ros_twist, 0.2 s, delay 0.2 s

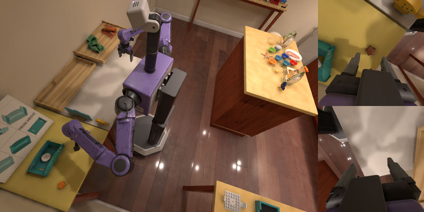R 382 -249 973, 0 0 -100, 100 5 0, 94. L 258 458 892, 1 1 -100, -89 -45 -1, 62. Base. Camera -180 543 1865, 11 -49 -86, -89 -43 13

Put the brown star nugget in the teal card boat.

right_twist: {linear: {x: 0.000, y: 0.000, z: 0.000}, angular: {x: 0.00, y: 0.00, z: 0.00}}
right_gripper: {position: 0.094}
left_twist: {linear: {x: -0.005, y: 0.006, z: -0.049}, angular: {x: 0.00, y: 0.00, z: 0.00}}
left_gripper: {position: 0.062}
cmd_vel: {linear: {x: 0.000, y: 0.000}, angular: {z: 0.00}}
